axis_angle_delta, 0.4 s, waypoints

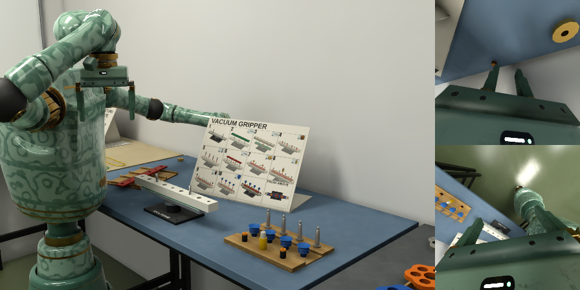R 288 -338 388, 0 0 -100, -99 -17 0, 110. L 615 449 50, 51 4 -86, -5 100 2, 34. Base. Camera 653 -1489 586, -8 97 -23, 100 8 -1

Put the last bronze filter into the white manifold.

right position: 0.0 0.0 0.0; rotation: 0.70 0.36 -0.62 0.2
left position: 1.2 -0.7 -0.6; rotation: -0.10 -0.48 0.87 4.0
base: 0.0 0.0 0.0
